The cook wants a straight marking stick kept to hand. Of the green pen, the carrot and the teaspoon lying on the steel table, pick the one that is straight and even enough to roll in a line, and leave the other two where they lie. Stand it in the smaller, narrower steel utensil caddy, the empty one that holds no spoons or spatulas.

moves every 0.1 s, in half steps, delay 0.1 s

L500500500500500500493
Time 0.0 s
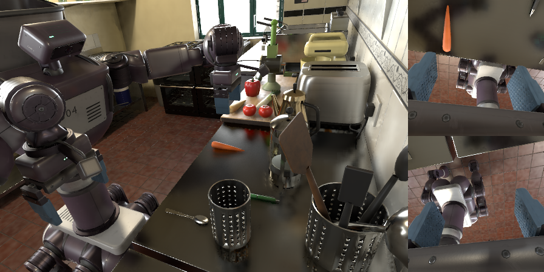C530 R436572328500600500459500409094e377554271 L511572416500600500460500409094e502549499

L499502496
L496504493500500498486e501492498
L494508483499500496500e502482491
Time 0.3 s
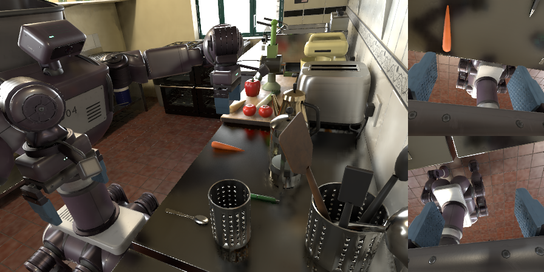C530 R436572328500600500459500409094e377554271 L511572415500600500459500409084e503548499

L492512475497500495489e502474489
L488516466496500493500e504482481
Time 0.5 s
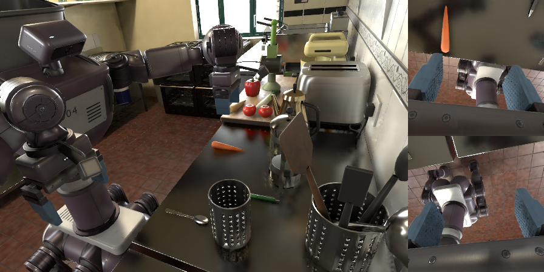C530 R436572328500600500459500409094e377554271 L510573414502600499459500409074e503546498

L486522460495500489494
L486528452495500487500
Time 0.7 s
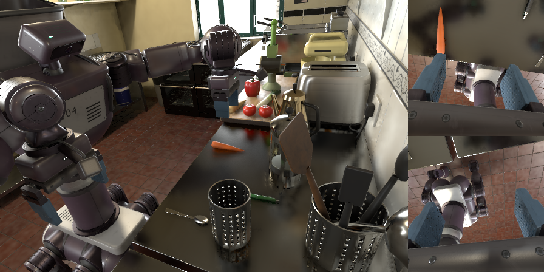C530 R436572328500600500459500409094e377554271 L509575409506600497460500409067e503545496

L487534448495498487493
L487536446493498487500
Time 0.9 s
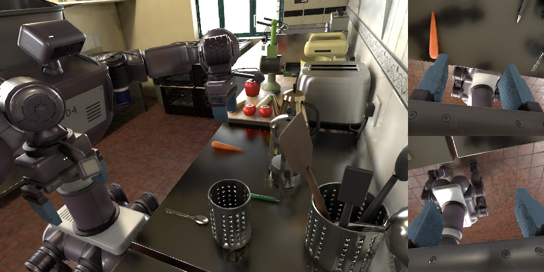C530 R436573328500600500459500409094e377554271 L508578405509600496460500408061e504547492

L486538444492500485493
L487542446492500483500
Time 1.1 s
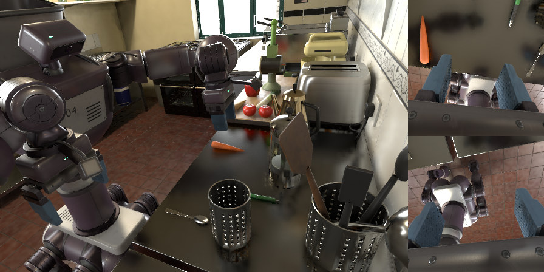C530 R436572328500600500459500409094e377554271 L506582399515599493460500408053e505549487

L489546447491500482493
L493548454492498483500
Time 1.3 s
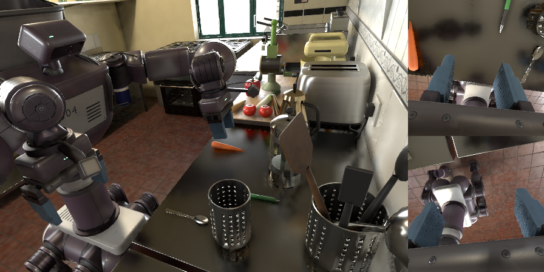C530 R436572328500600500459500409094e377554271 L505587393521597491460500408046e506552483

L496548458492498483494
L501548463494498483500
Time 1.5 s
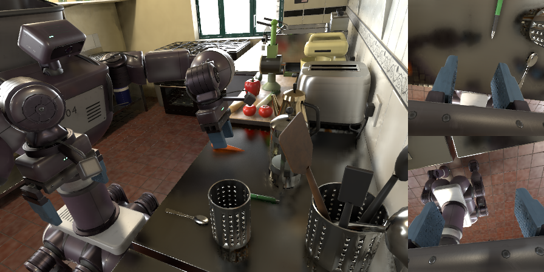C530 R436572328500600500459500409094e377554271 L505592389527596488461500408041e506555480

L504550466494500483500
L507548471494500483500
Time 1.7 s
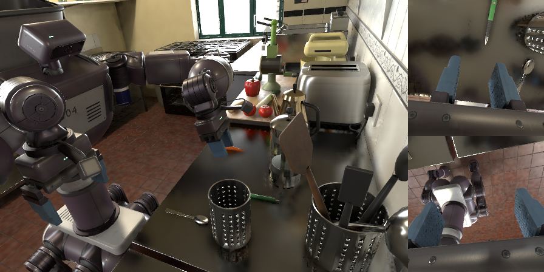C530 R436572328500600500459500409094e377554271 L505595386531594487462500408040e506558477

L506546476492500485500
L507540480492500485500
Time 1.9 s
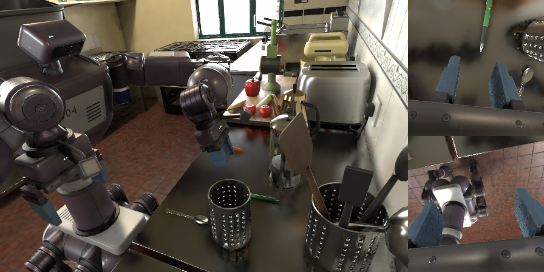C530 R436572328500600500459500409094e377554271 L506601383537591485461500408040e506560475

L510540483495500487500
L512534489495500489500
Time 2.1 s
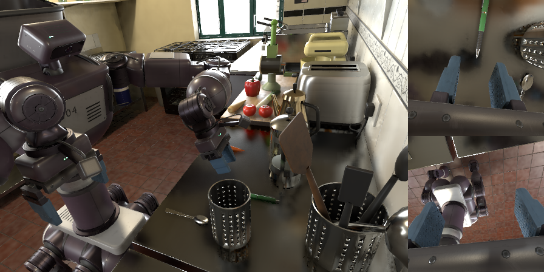C530 R436572328500600500459500409094e377554271 L507605381542589483462500408040e505563474

L508530492496500491500
L507522496496500493500
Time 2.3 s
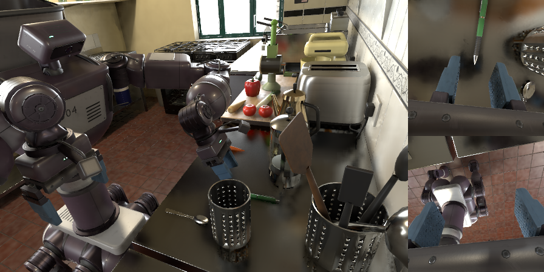C530 R436572328500600500459500409094e377554271 L508608380544588482462500408040e505565474

L503516497
L504508499
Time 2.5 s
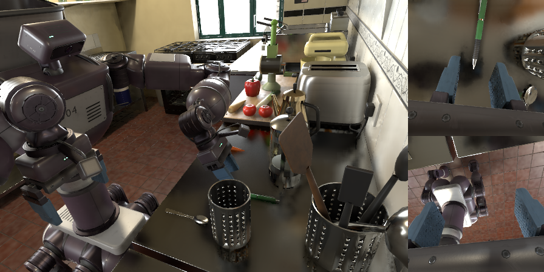C530 R436572328500600500459500409094e377554271 L508610380546587481462500408040e505566473

hold
hold
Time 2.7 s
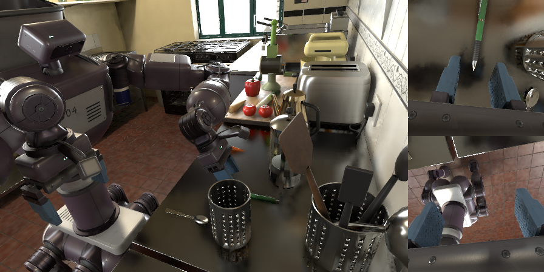C530 R436572328500600500459500409094e377554271 L508611380546587481462500408040e505566473

hold
L504504499500498498496
L505508497500498498493
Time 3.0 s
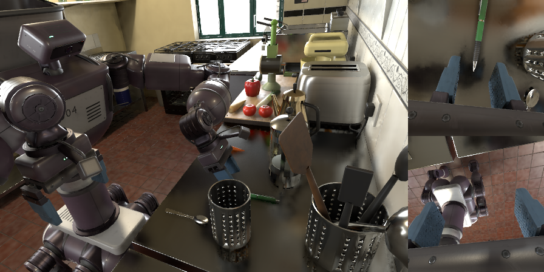C530 R436572328500600500459500409094e377554271 L509611380546586481462500408040e505566473

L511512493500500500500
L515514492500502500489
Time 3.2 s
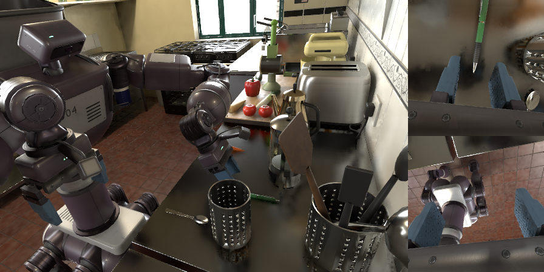C530 R436572328500600500459500409094e377554271 L509612379547586481462500407040e505566473

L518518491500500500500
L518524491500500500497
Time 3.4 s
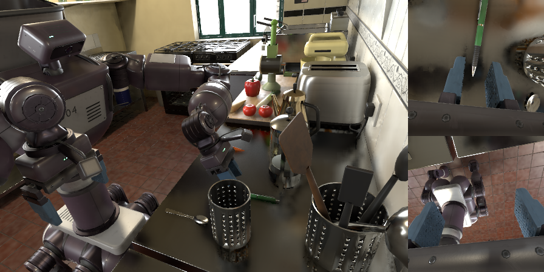C530 R436572328500600500459500409094e377554271 L511613378547586481462500408029e505567472

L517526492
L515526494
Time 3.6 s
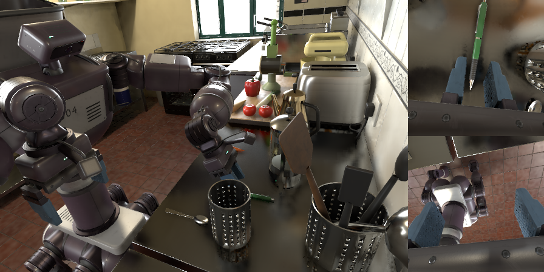C530 R436572328500600500459500409094e377554271 L513615378547586481462500408027e504568472

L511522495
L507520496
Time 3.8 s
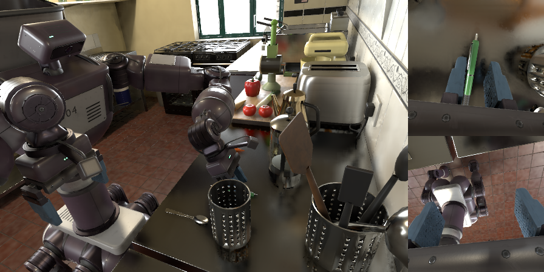C530 R436572328500600500459500409094e377554271 L514619377547586481462500408027e504569471

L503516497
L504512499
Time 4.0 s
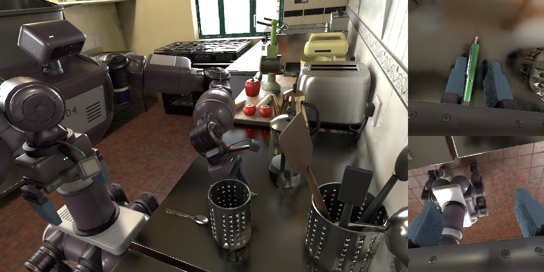C530 R436572328500600500459500409094e377554271 L515620377547586481462500408027e504570471

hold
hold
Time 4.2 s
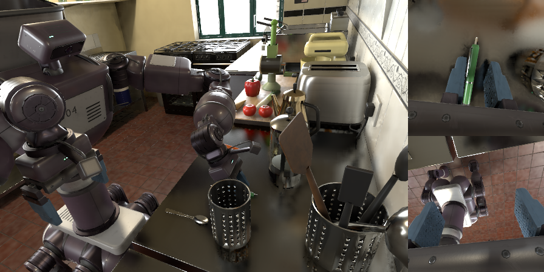C530 R436572328500600500459500409094e377554271 L515621377547586481462500408027e504571471

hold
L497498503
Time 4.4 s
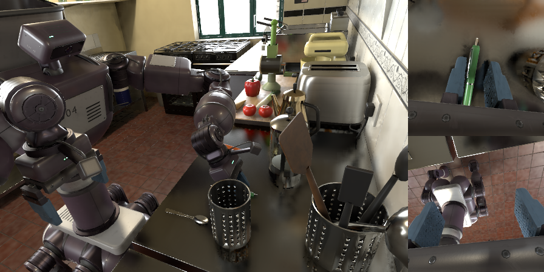C530 R436572328500600500459500409094e377554271 L515621377547586481462500408027e504571471

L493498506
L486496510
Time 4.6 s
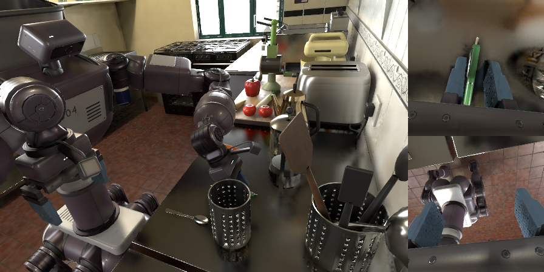C530 R436572328500600500459500409094e377554271 L514621377547586481462500408027e504571472

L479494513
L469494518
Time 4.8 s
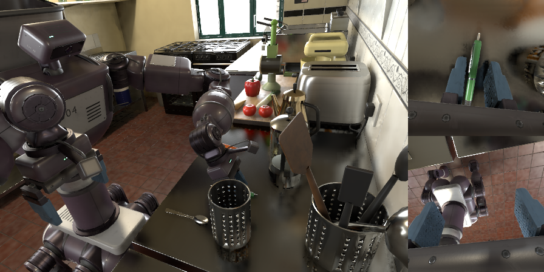C530 R436572328500600500459500409094e377554271 L512620379547586481462500408027e504570473

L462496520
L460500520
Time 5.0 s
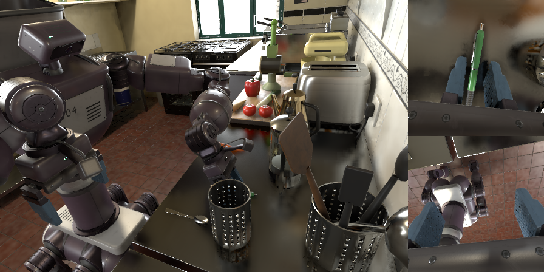C530 R436572328500600500459500409094e377554271 L508620381547586481462500408027e504570474

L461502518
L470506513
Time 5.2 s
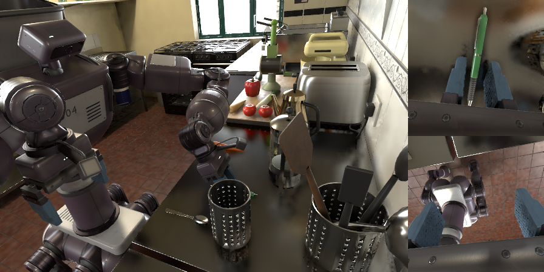C530 R436572328500600500459500409094e377554271 L504620383547586481462500408027e504571475

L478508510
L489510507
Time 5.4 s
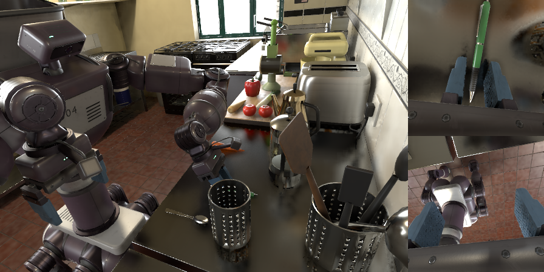C530 R436572328500600500459500409094e377554271 L502621383547586481462500408027e504572475

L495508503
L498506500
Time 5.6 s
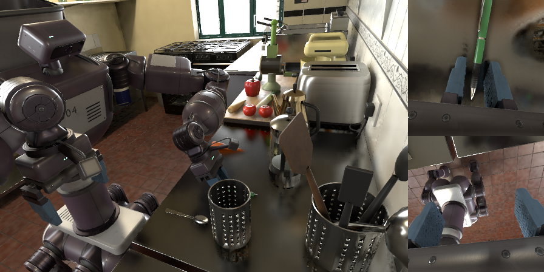C530 R436572328500600500459500409094e377554271 L502622384547586481462500408027e503572476

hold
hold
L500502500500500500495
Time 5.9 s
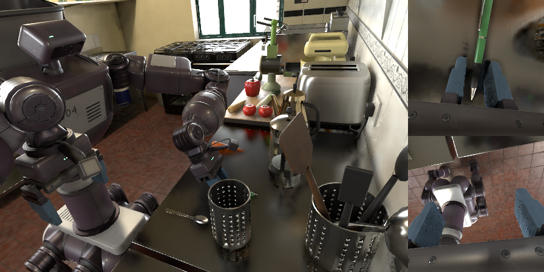C530 R436572328500600500459500409094e377554271 L502622384547586481462500408026e503572476

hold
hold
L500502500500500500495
